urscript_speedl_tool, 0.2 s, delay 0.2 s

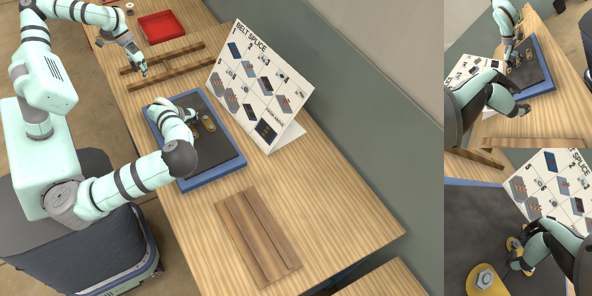R -118 990 756, 1 100 1, 75 -2 66, 15, tips 14 20 91, 14 59 91, 6 36 62. L -301 887 926, 1 100 0, -78 1 62, 17, tips 13 -19 104, 13 -60 105, 5 -37 62. Base. Camera 1887, 0 83 55, 100 0 0

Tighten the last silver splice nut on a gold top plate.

speedl(in_tool([0.000, 0.000, 0.000, 0.00, 0.00, 0.00]), a=5) # right
rq_move(234) # right
set_thumb([0.000, 0.000, 0.000]) # right
set_index([-0.002, -0.017, 0.000]) # right
set_middle([0.000, 0.000, 0.000]) # right
speedl(in_tool([0.000, 0.000, 0.000, 0.00, 0.00, 0.00]), a=5) # left
rq_move(200) # left
set_thumb([0.000, 0.000, 0.000]) # left
set_index([0.000, 0.000, 0.000]) # left
set_middle([0.000, 0.000, 0.000]) # left
set_base([0.000, 0.000, 0.00])
